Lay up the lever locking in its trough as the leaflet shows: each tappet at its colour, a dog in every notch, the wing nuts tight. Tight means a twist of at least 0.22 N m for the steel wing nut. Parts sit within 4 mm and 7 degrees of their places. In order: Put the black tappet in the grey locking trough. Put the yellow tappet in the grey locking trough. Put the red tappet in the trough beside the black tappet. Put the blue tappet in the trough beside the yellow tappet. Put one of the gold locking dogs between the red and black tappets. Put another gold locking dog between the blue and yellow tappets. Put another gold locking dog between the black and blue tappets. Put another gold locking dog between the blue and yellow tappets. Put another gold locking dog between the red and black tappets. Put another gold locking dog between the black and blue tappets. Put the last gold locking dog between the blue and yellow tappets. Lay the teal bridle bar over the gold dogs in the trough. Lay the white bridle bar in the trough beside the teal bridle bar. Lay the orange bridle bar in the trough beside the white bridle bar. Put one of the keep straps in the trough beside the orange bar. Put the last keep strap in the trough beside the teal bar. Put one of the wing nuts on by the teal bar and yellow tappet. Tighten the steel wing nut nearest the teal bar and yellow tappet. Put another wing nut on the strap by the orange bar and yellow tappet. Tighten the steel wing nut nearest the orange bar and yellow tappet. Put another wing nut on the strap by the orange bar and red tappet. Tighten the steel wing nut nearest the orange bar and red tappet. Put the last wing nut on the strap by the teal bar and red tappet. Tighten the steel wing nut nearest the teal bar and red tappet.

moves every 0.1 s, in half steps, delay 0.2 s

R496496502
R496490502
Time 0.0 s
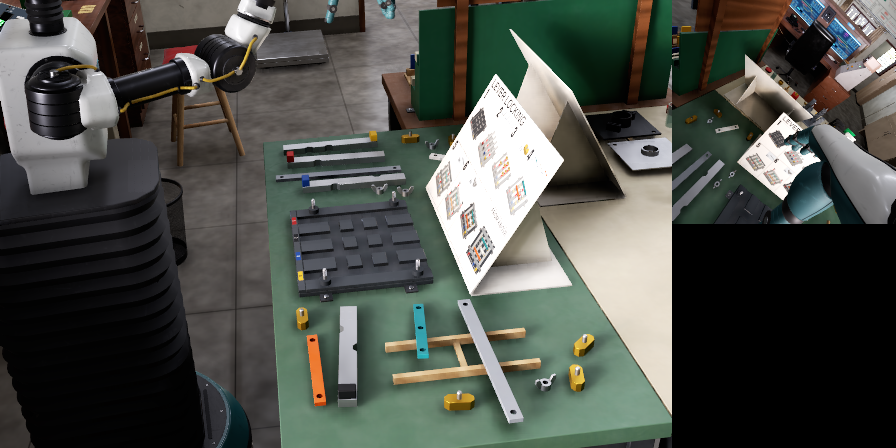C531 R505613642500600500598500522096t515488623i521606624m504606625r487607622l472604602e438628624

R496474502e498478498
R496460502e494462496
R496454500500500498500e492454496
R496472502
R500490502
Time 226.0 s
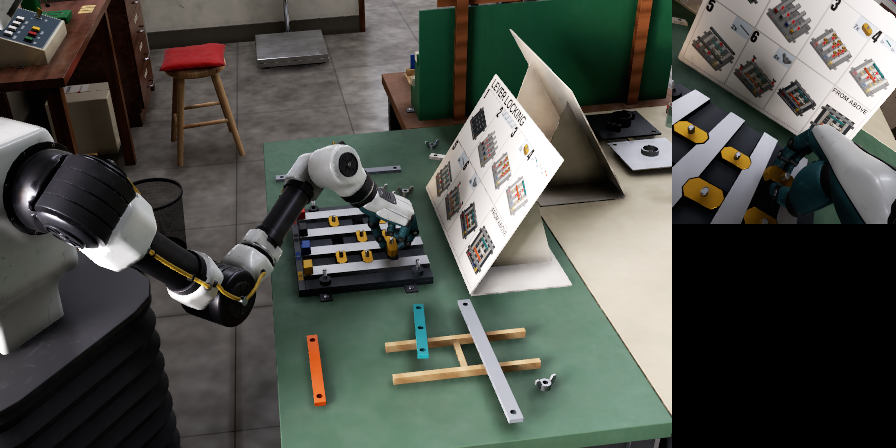C531 R516707578499599511599500511015t515530624i524560625m506560625r490543556l478542551e442687514

R499502498
R497506500
R499506498
R498502494
R498500491
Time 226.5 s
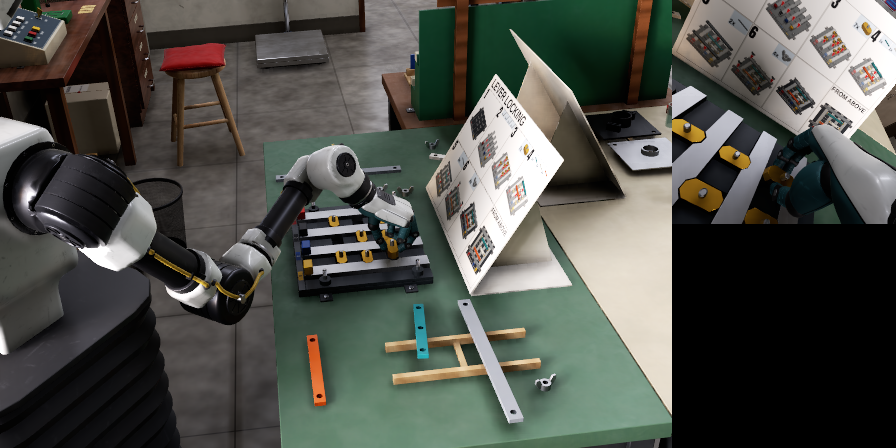C531 R517708578501600508600499509015t515530624i524560625m506560625r490543556l478542551e441686514

R498498494499500498500
R497500497496500498500
R497504500493500498500
R497506503490500498500
R497508503489500499500
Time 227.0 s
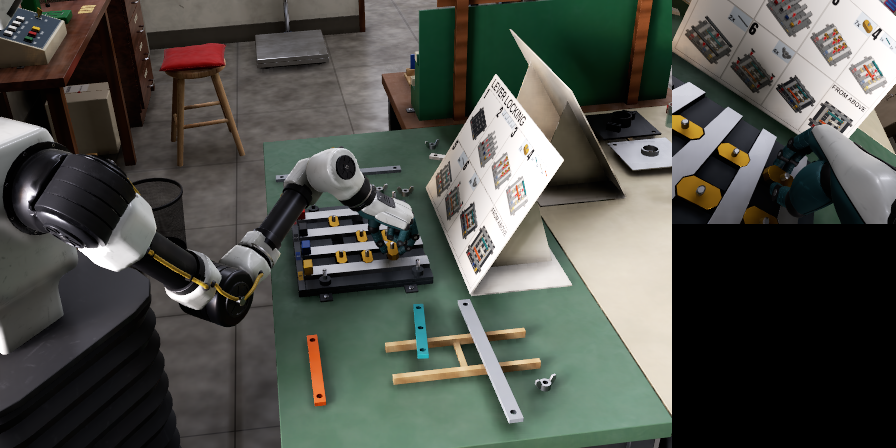C531 R517709577501600506600498509015t516530624i524560625m506560625r490543556l478542551e441687514

R497506503489500499500
R497502503492500499500
R497502503493500498500
R498502501
R497504500
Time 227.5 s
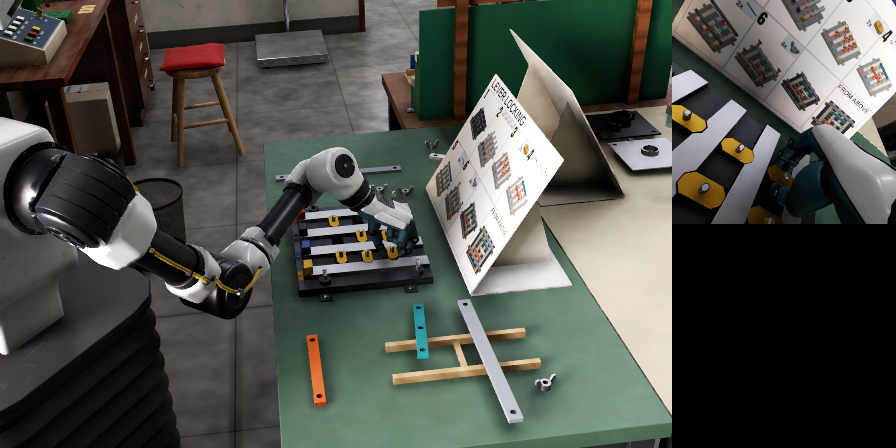C531 R517711578502600499600498509015t515530624i524560625m506560625r490543556l478542551e441685517

hold
hold
Rt500508498i499496499m500496498
Rt501500500i500499500m500499500
R497502500t500498500i500502500m500502500
R497500500t500496500i500504500m500504500
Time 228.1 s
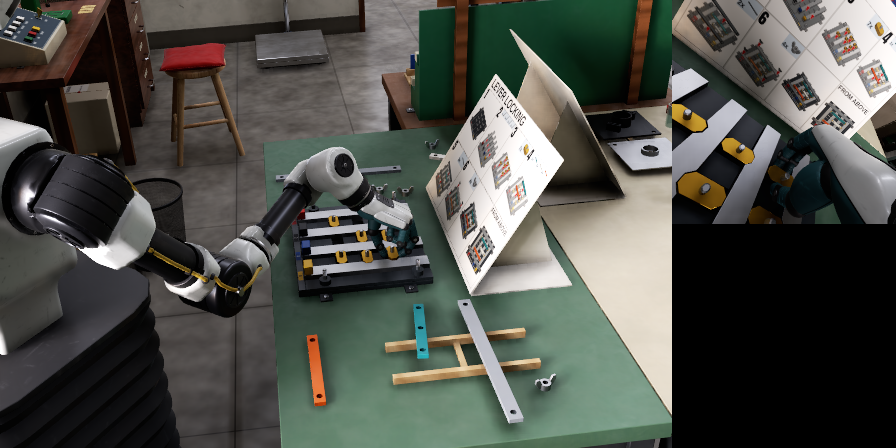C531 R517712578502600498600498509015t515530624i524560625m507561625r490543556l478542551e441685517

R496496498t500493500i500509499m500508499r500499502l500499501
R496490498t500492501i500509500r500497503l501497503
R497480500t500493501i500506500m500504500r500498506l501498505
R497468500500500500500t500499500i500501500r500499504
R497448500503500503500t500502500r500500503
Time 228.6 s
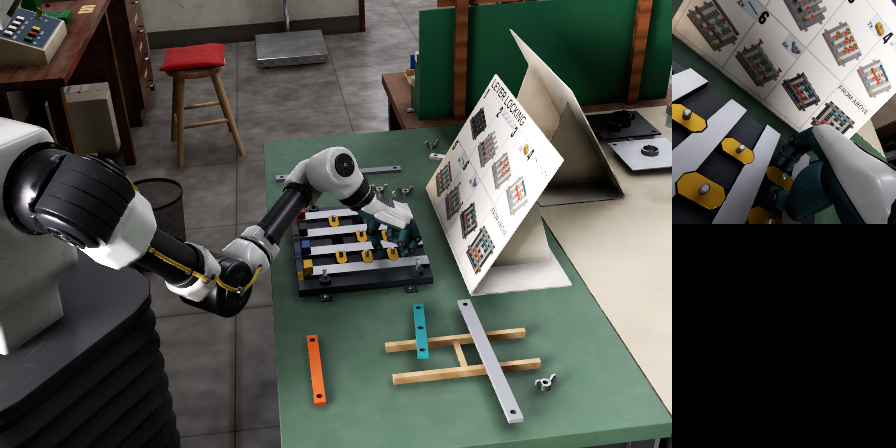C531 R517711578502600498600498509031t515523624i524570625m507569625r490540558l478539553e441685518

R497436500504500505500t500503500r500500502l500501503
R499448498505500503500i500499500r500500502
R497474497r500500502l500500502
Rr500500502l500500501
R497496500r500500502
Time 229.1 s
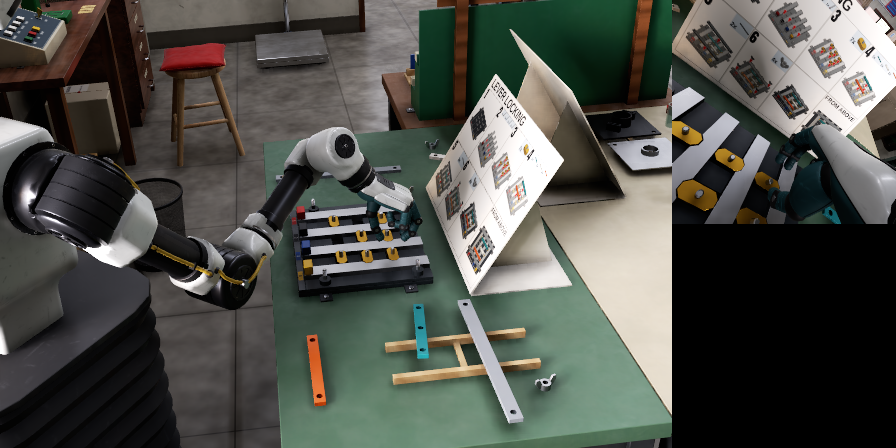C531 R517701578500600500600500509030t515524624i524569625m507569625r490540563l479540558e443682519

Rr500500502l500500501
Rt500499500i500502501m500499500
Rt500492501i499511502m499491494
Rt500479502i497524502m498478478
Rt500469500i493531499m499478463
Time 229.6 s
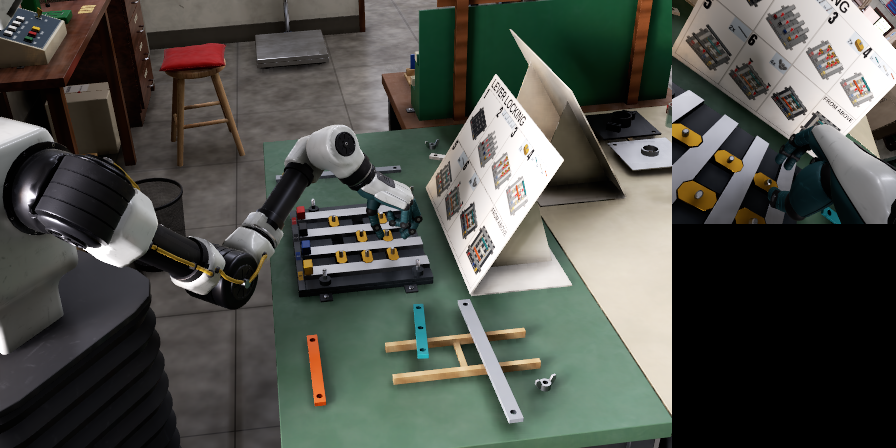C531 R517701578500600500600500509032t515523625i524572626m506567624r490540566l478540559e443682519

Rt500471497i493526496m501486460
Ri494514496
Rm501498489l501499500
Rm500499494
hold
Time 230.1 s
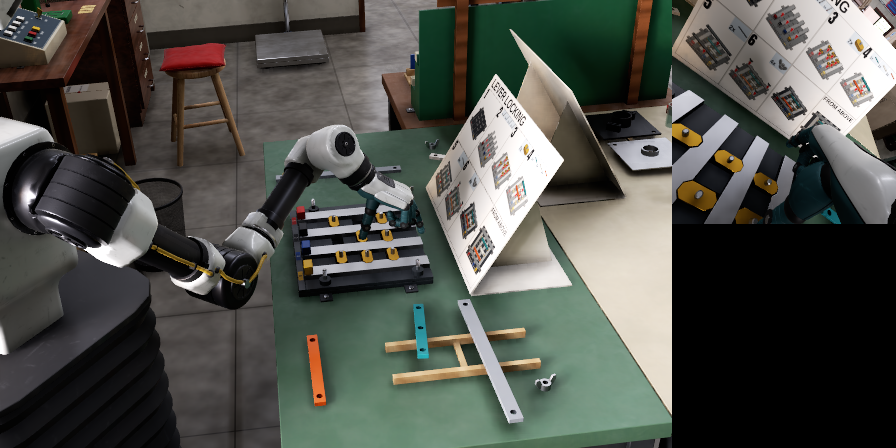C531 R517701578500600500600500509070t515489623i516605624m506545579r490540566l478540559e443682519

hold
R500498473497502500500t500515501i500485501
R507502444496504498500t500517500i500482498
R512506410494506500500t500516497i500484496
R513508393493506501500t500511490i501486483
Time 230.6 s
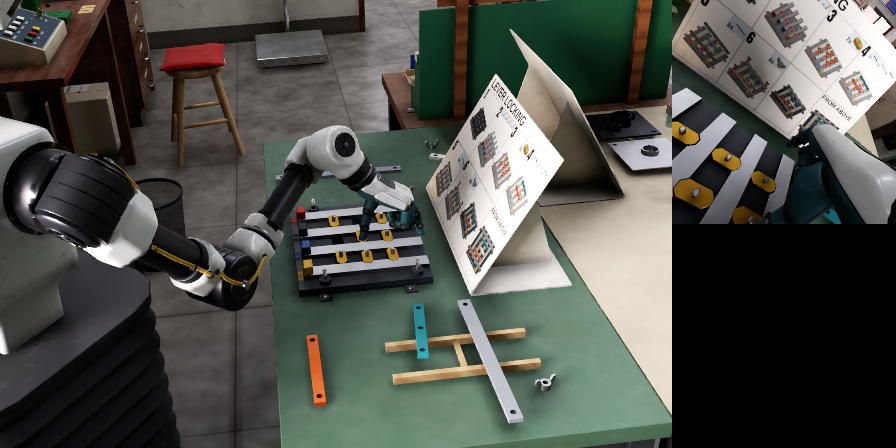C531 R517701573500600499600500508054t515499624i515592625m506544575r490540566l479539559e443684516

R515508383492506499500t501511484i501489485
R515508383492506499500t501510486i501490489
R515510383492506499500t501512491i501490497
R516510385492508499500t501511497i501495500
R515510383492508499500t501505499i501495500
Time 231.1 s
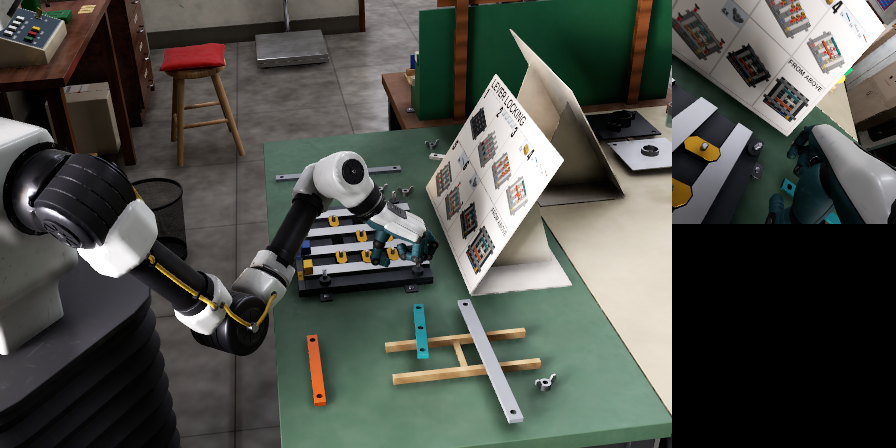C531 R521703549500600494600500503029t516516608i516575608m506544575r490540566l479539559e448691500

R513506388493506501500
R511504409493504501500
R507502435496504501500t500501500
R502500466
R500498484
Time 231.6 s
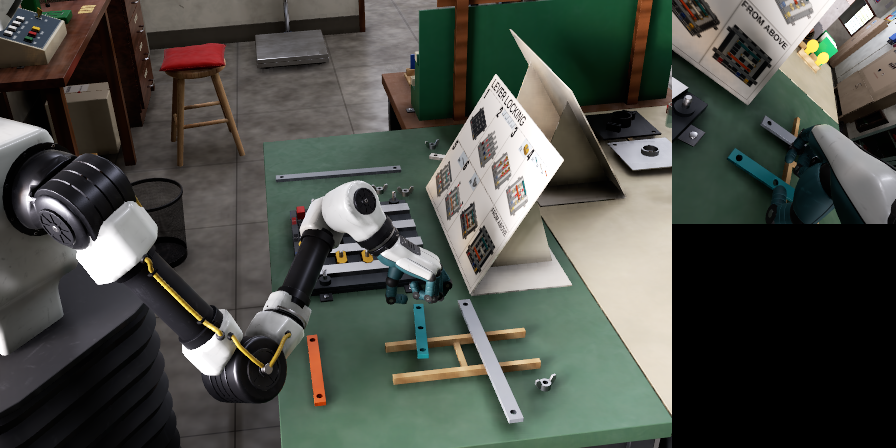C531 R525706522500599488600500498019t517523606i517569608m506544575r490540566l479539559e457690469

Ri500498499m500500499
Rt500503499i500495498m500500498r500500498l500501499
Rt500501500i499500500m500499500r499500500l500501500
R498496501499500498500t500501500i500501501m500500501
Rm500500501r500500501l500500501
